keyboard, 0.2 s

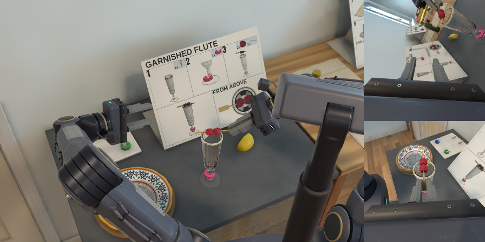R 125 926 848, -81 58 -6, -7 0 100, 9. L -112 880 867, 83 23 51, -5 94 -34, 36. Base. Camera 1150, -1 72 69, 100 2 0

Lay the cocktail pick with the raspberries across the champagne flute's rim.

R> f2 x9
